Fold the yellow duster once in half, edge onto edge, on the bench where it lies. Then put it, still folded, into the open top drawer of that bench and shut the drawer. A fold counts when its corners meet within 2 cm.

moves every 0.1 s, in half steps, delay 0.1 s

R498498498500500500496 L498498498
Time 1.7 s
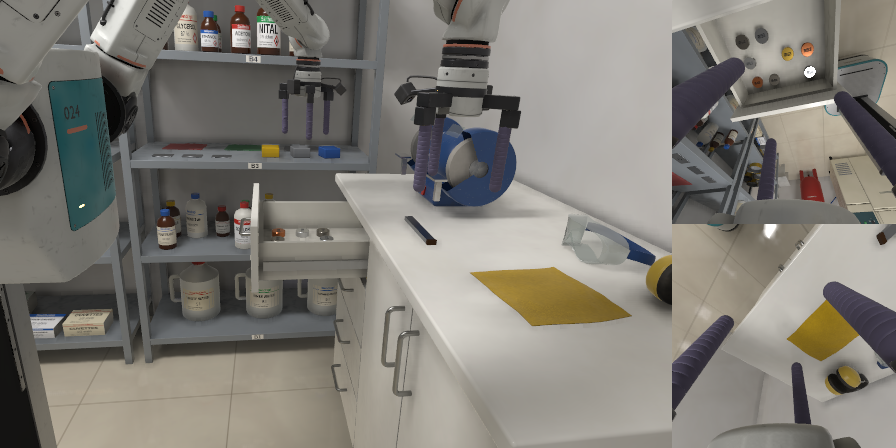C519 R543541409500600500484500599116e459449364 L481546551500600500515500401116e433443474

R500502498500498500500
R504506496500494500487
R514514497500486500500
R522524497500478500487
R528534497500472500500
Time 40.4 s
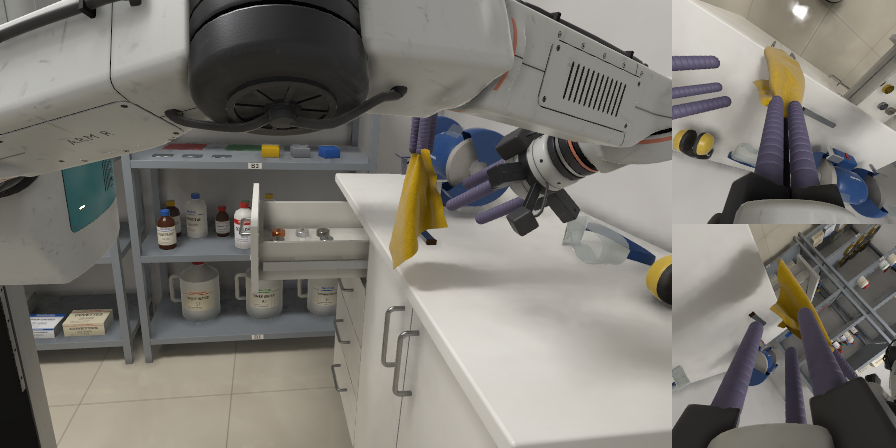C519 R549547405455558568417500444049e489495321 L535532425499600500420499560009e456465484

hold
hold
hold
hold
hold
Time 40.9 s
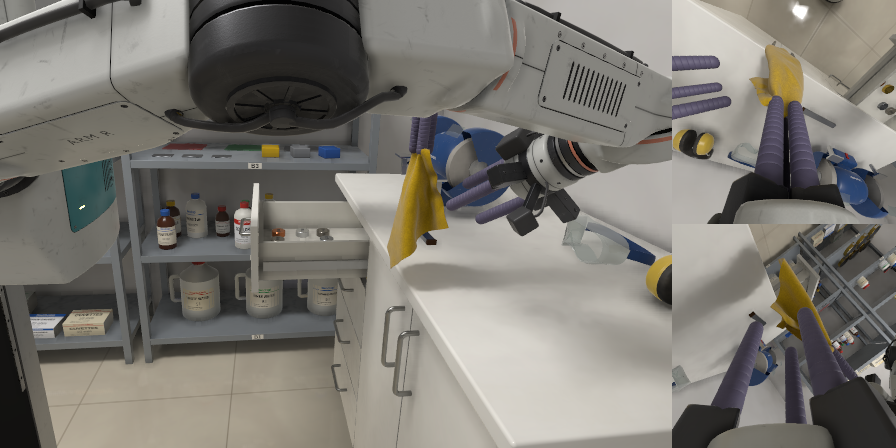C519 R549547405455558568417500444049e489495321 L535532425499600500420499560009e456465484

hold
hold
hold
hold
hold
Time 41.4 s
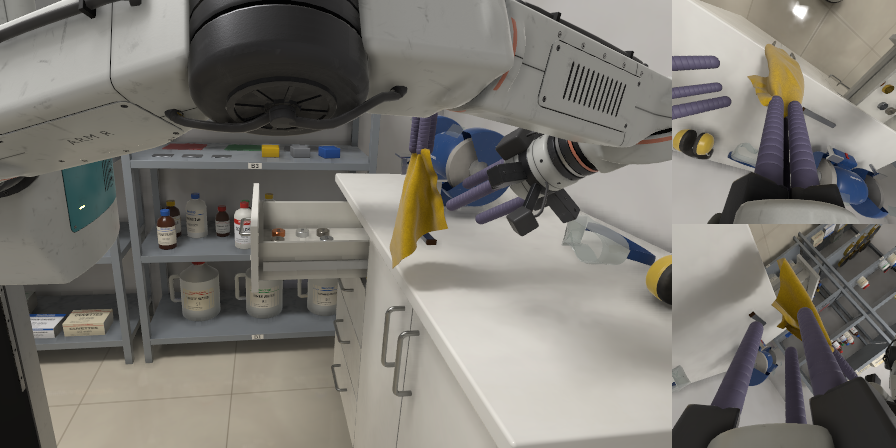C519 R549547405455558568417500444049e489495321 L535532425499600500420499560009e456465484

hold
hold
hold
hold
hold
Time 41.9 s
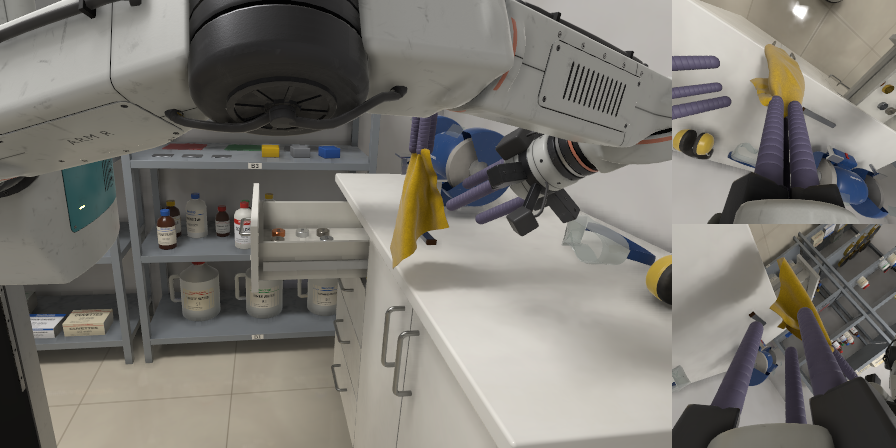C519 R549547405455558568417500444049e489495321 L535532425499600500420499560009e456465484

hold
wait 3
R494502508
R493508516498500500495
R491514528
R488518535
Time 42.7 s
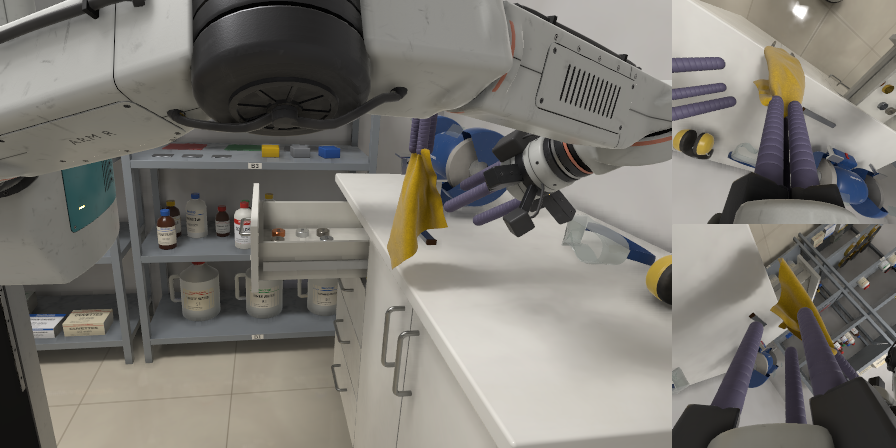C519 R548549409455559567417500444045e489495322 L535532425499600500420499560009e456465484

R486520537500500498500
R486520535500500498496
R485520529
R483518525
R485516521
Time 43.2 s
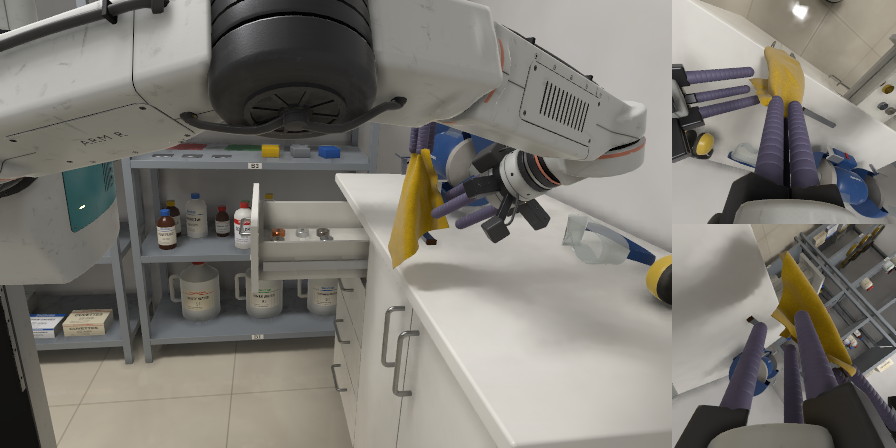C519 R545555417455559567417500444040e490496325 L535532425499600500420499560009e456465484

R485514519
R487510515
R489506512
hold
hold
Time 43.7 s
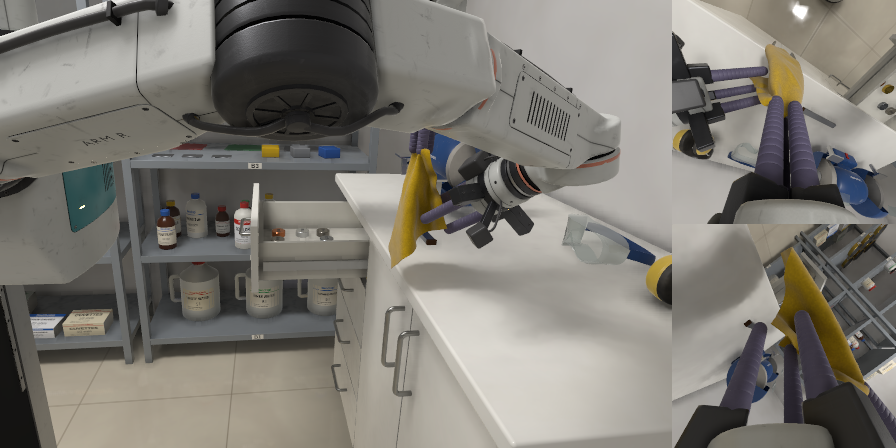C519 R543558421455559567417500444040e491496325 L535532425499600500420499560009e456465484

hold
R498498500500500500484
hold
hold
hold
hold
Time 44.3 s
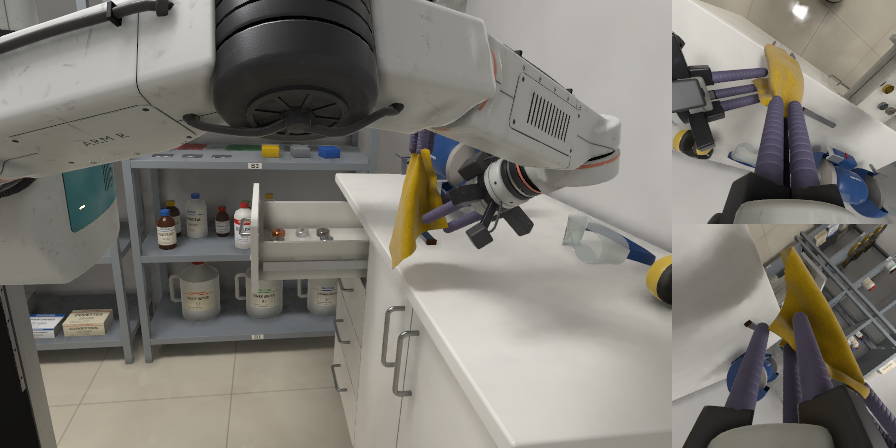C519 R543558421455559567417500444025e491497325 L535532425499600500420499560009e456465484

hold
R496498502500500500476
hold
hold
hold
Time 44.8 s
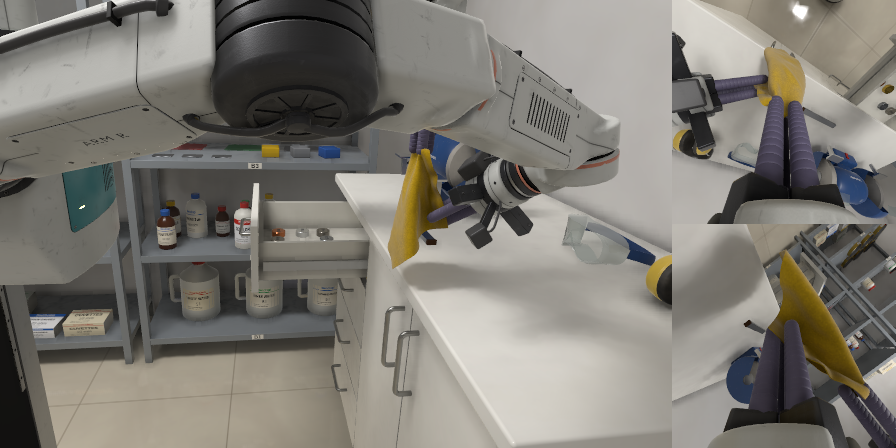C519 R543558421455559567417500444008e491497325 L535532425499600500420499560009e456465484

hold
hold
hold
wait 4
R502494498498500498500 L502498502498496498500
R508492496498502494500 L506498502496490498500
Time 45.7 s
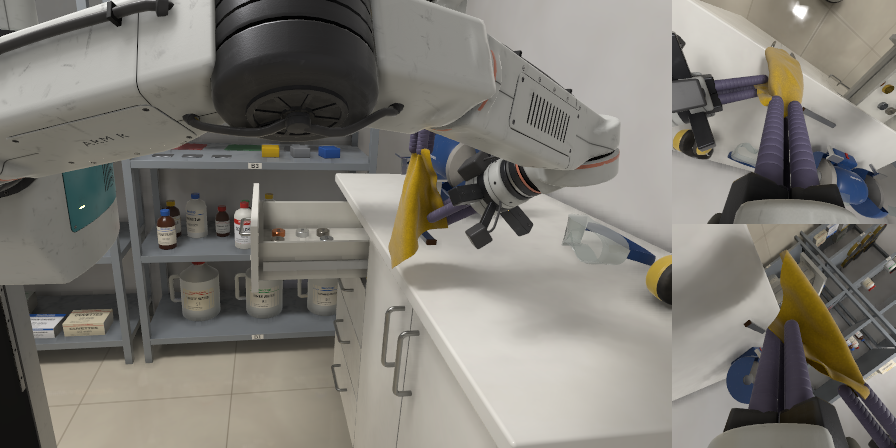C519 R543558421455559567417500444009e491497325 L535532425499600500420499560009e456465484

R516488493496504490500 L512496505492484498500
R525486487495504488500 L518496507490478496500
R533482486495504486500 L524496507488472493500
R535480484495506484500 L526496507488470493500
R535478482493506482500 L526498507488470493500
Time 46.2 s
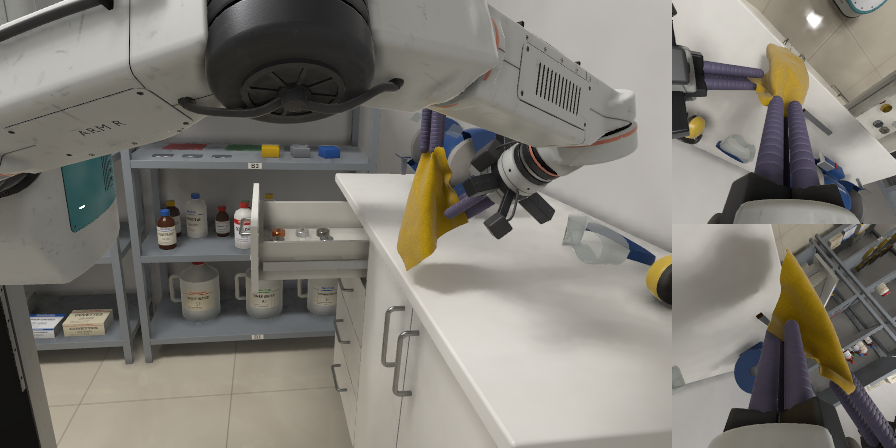C519 R550554418464566566416507447009e490493326 L541532426504600492410507542009e455465486

R535478482493506482500 L526500505488470493500
R535476482495506482500 L526500507486468493500
R535478482495506484500 L528502507486468493500e505512514
R533476484493506484500 L528506507488468493500
R531478485493506482500 L526508507488470493500
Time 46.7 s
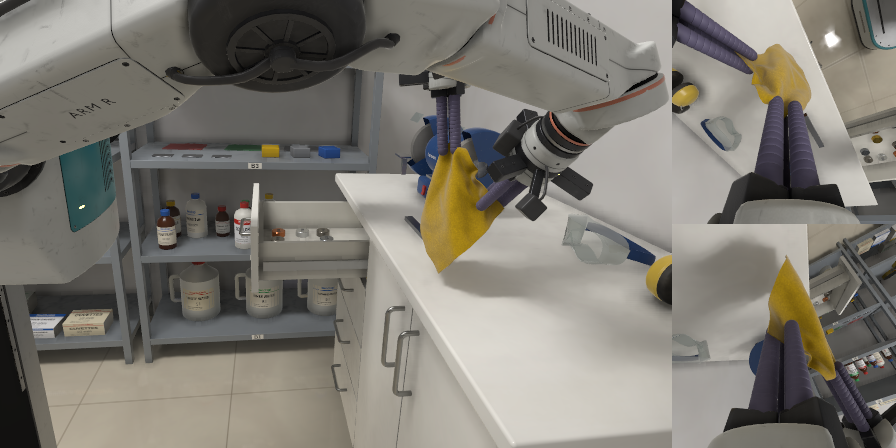C519 R561548412479574564415518451009e487488325 L549533428513598483402515512009e455466489

R531478487493506482500 L526508507488470491500
R529480489495506484500 L526510507486468491500
R526480491495506484500 L526514507486468493500
R526482493493506482500 L528514507488470493500
R526486495493504482500 L526518507488470493500
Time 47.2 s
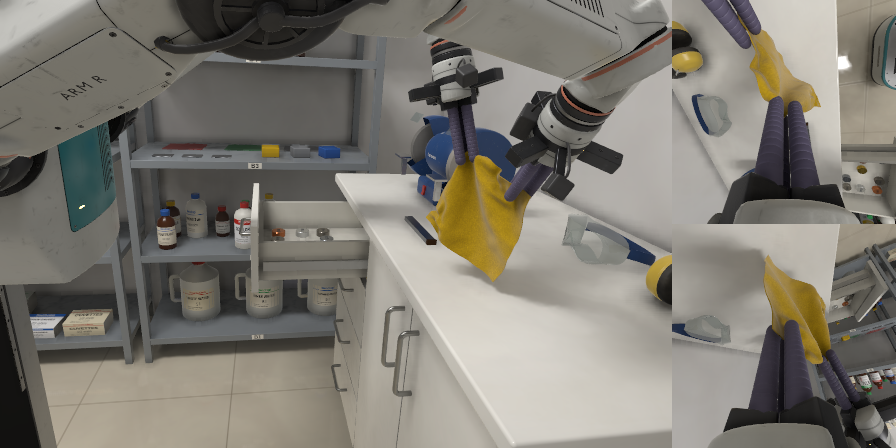C519 R570543408495580560416529454009e485483325 L557536429525594477404520480009e454466491

R524488497495504482500 L524518507488470493500
R522490499495506484500 L524516507488470493500
R520490499495506486500 L522514505490474494500
R512492499 L512510503494484496500
L502502502
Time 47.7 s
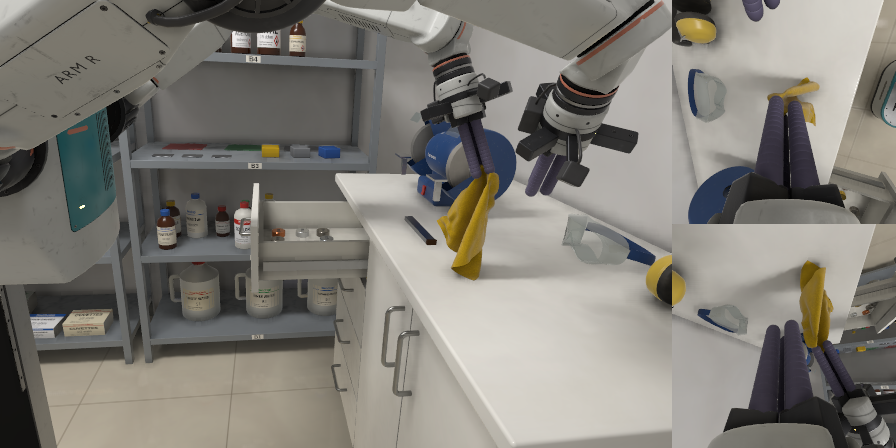C519 R576541408509583555419538456009e483478326 L564542431535590476414522454009e454465490

R498500500500500498500
hold
hold
hold
hold
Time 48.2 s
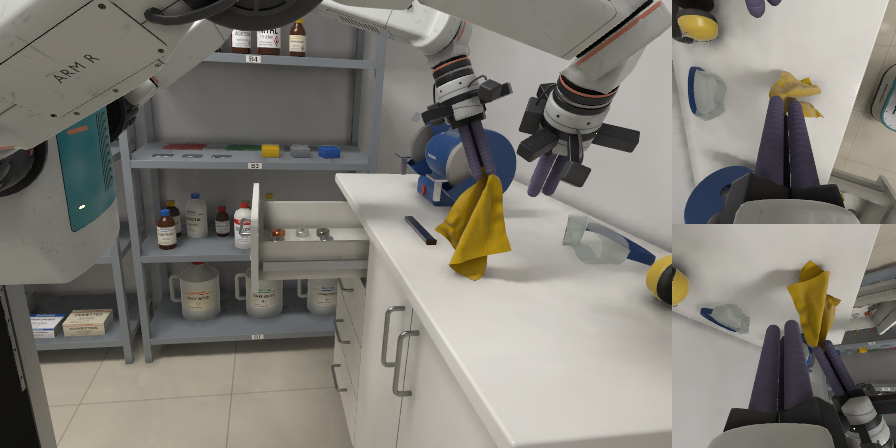C519 R577541408510583555419539456009e483478326 L564542431536590476414522453009e454465490

hold
hold
hold
hold
hold
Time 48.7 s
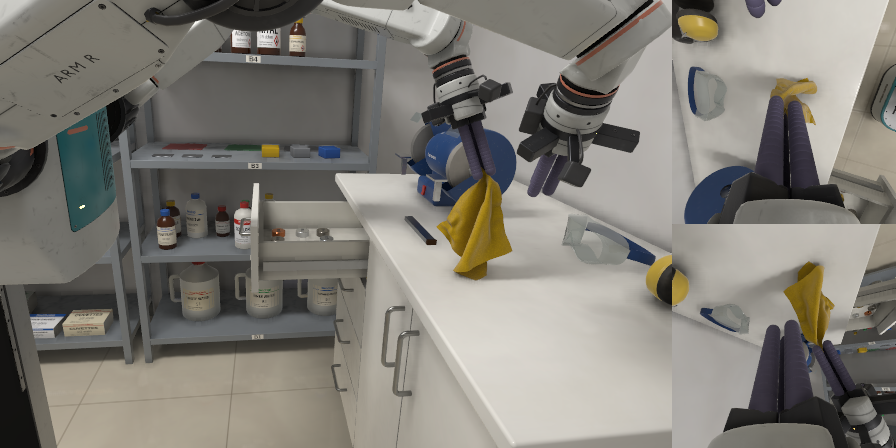C519 R577541408510583555419539456009e483478326 L564542431536590476414522453009e454465490

hold
hold
hold
hold
hold
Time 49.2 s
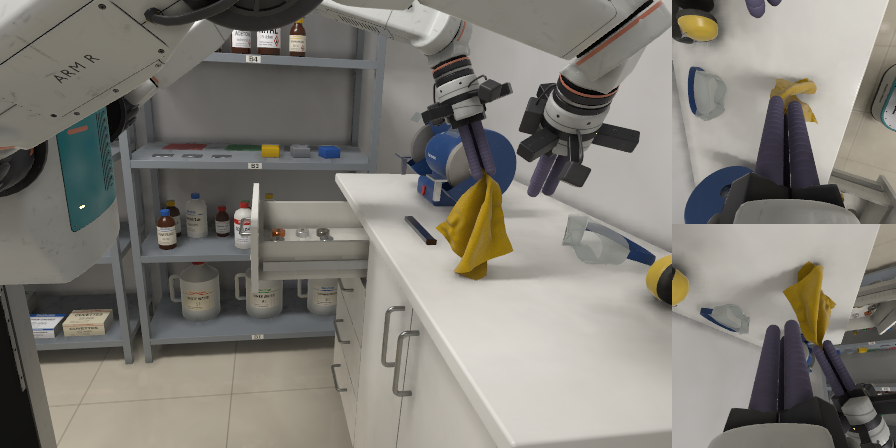C519 R577541408510583555419539456009e483478326 L564542431536590476414522453009e454465490

hold
hold
hold
hold
hold
hold
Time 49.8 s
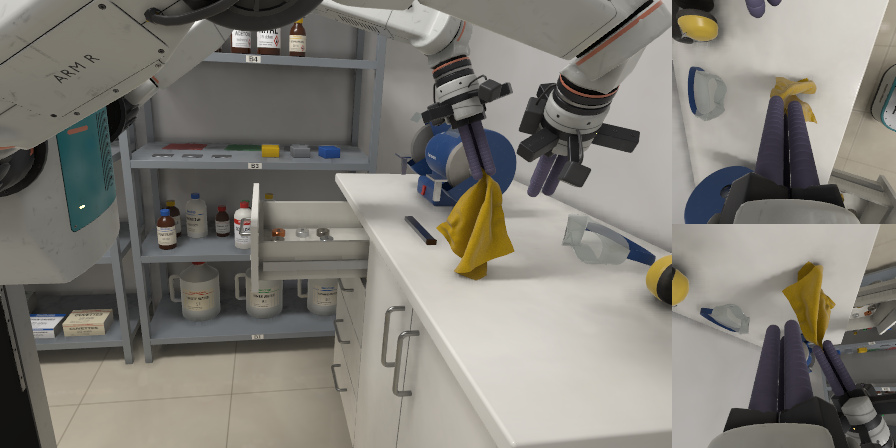C519 R577541408510583555419539456009e483478326 L564542431536590476414522453009e454465490

hold
hold
hold
hold
hold
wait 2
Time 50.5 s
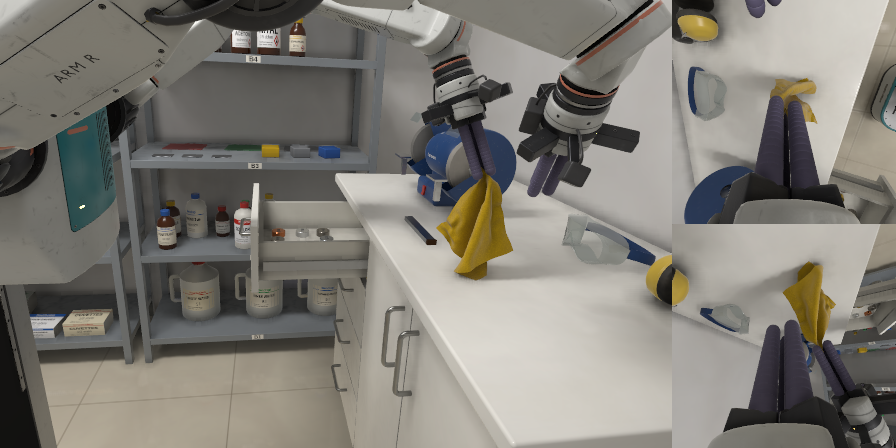C519 R577541408510583555419539456009e483478326 L564542431536590476414522453009e454465490

hold
hold
hold
hold
hold
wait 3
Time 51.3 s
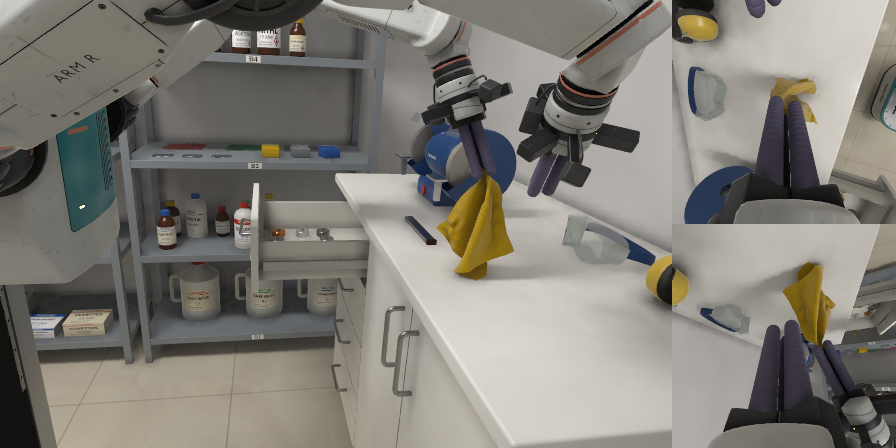C519 R577541408510583555419539456009e483478326 L564542431536590476414522453009e454465490

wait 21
R496496494 L496494500
R497492484498500500500 L494490496500498500500
R497486470496498500500 L492482490500496500500
R496482456494496500500 L491474484500494500500
R495482440492496500500 L487470475500490500500
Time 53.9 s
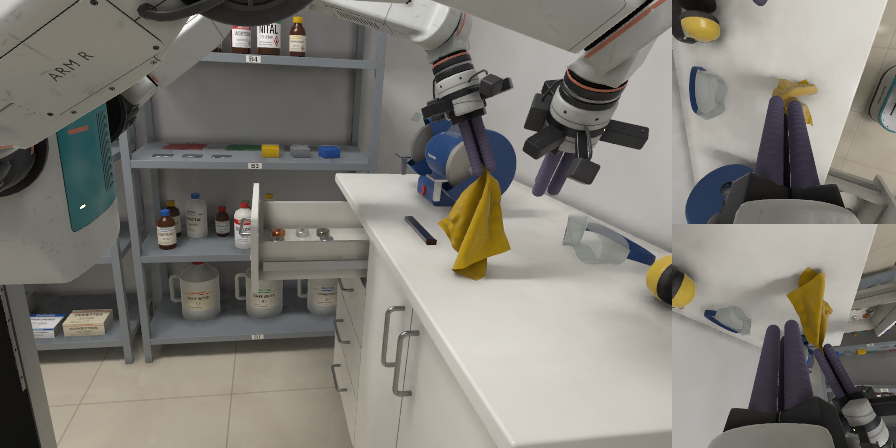C519 R577539401509584553420538454009e482477324 L563538429537590477416521451009e453463488

R491484428492494500510 L485472469500488500500
R488490417490494500507 L484478461500488500490
R488494415488494501515 L482486457500486500500
R490498447492496502500 L487492471
R495498486496498500500
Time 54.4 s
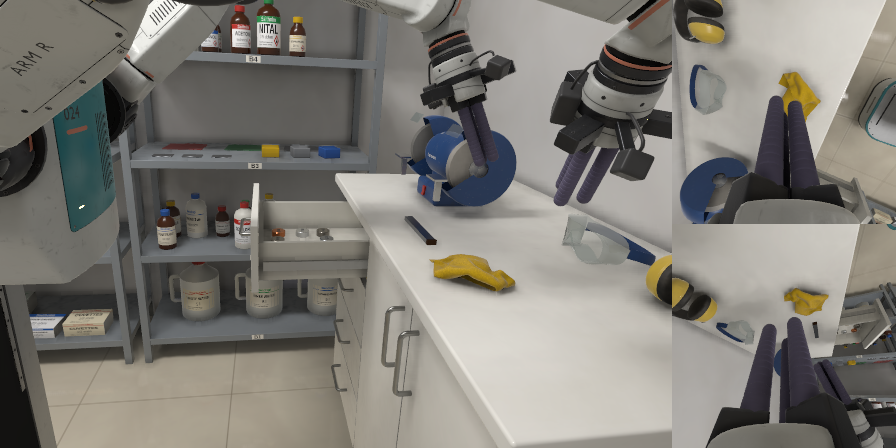C519 R574537381507588547422534447016e478476316 L560534418539590481422522442009e450457478

hold
R498498506500500500500 L498498506
hold
hold
hold
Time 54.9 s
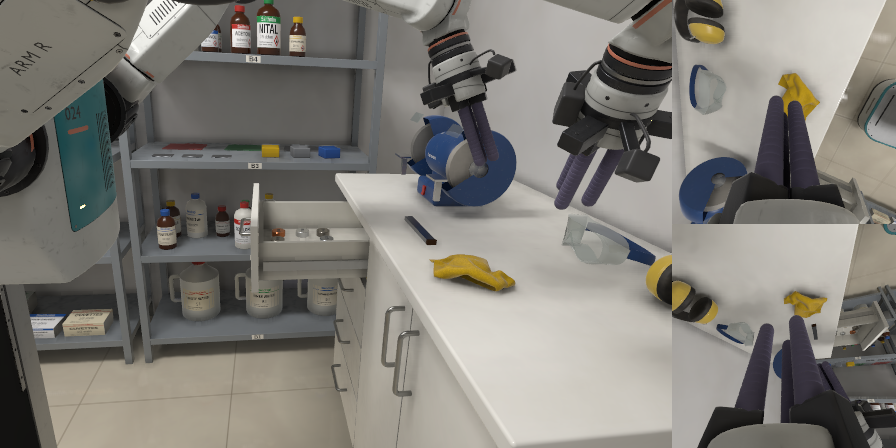C519 R575537381506588547422534447024e478476316 L560534419539590481422521442009e450457479

hold
hold
hold
R496498502
hold
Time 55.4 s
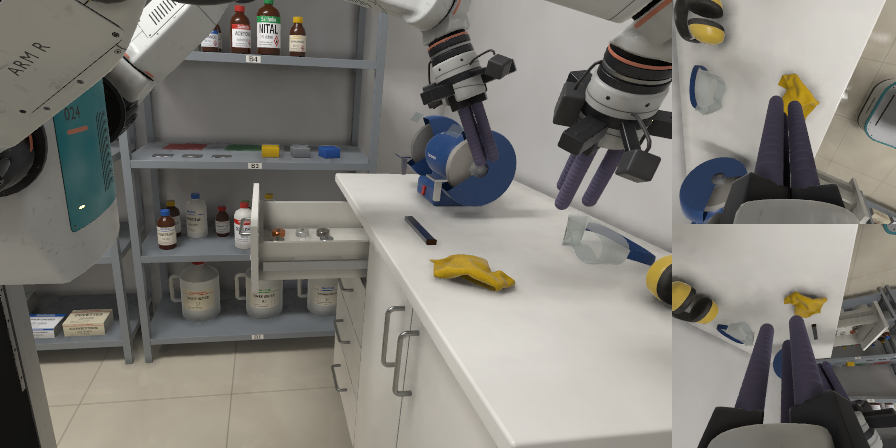C519 R574537381506588547422534447024e478476316 L560534419539590481422521442009e450457478

hold
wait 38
R494498494498498498500 L496504504498496504500
R493500482494494498510 L494512506494492510511
R490504465490486496500 L494522510487488515500
R486508453486480495519 L493528516481484521519
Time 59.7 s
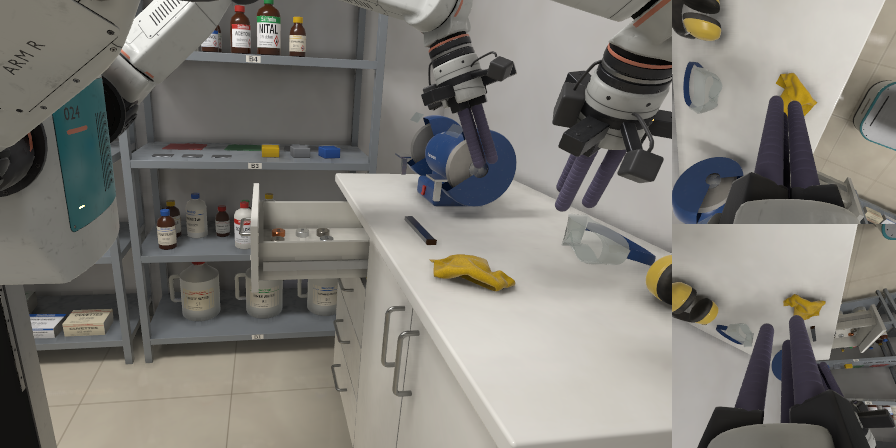C519 R574537378506589544425533443024e477475314 L559536419535591479423515438009e452459480

R483508443482478495500 L491532518479482523500
R481510439480476493511 L491532516479480525509
R479508437480476491500 L491532516481480525500
R479508433480476493509 L491532516481482525508
R479510433480474493500 L491532516479482523500
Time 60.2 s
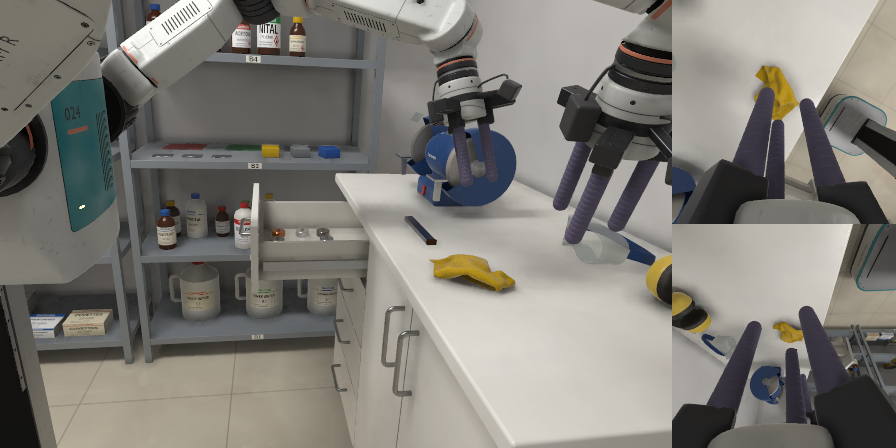C519 R569540361504595530442527423058e473474308 L558545423518592467436486425042e458468486

R481510437480474493508 L491534518479480523508
R481510443482476495500 L489534518481480525500
R482506447484480495500 L491532518481482525508
R488504461488486495500 L491532516479482525500
R491502480492492498500 L491532516479480523509
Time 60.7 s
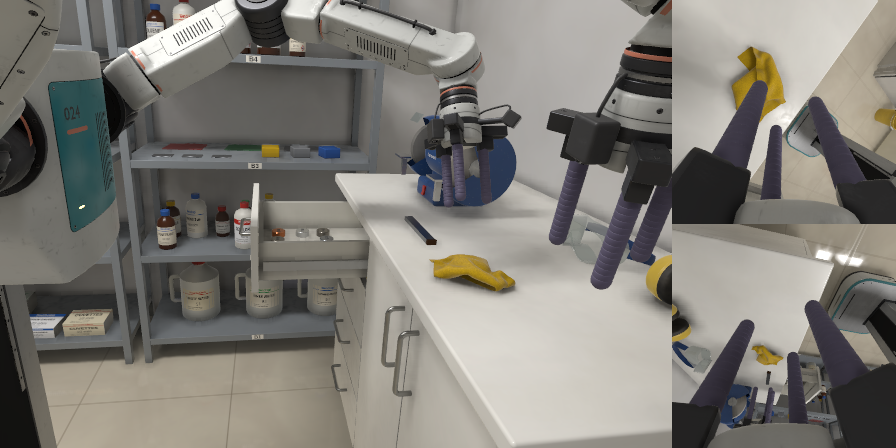C519 R565543345505599515462516409070e468473301 L556555428504587451457458420061e463479493

R494498492 L491534516479480523500
R496498500498498500500 L491534516479482525508
L491532516481482525500
L491532514481482521500
L494530508485486515500
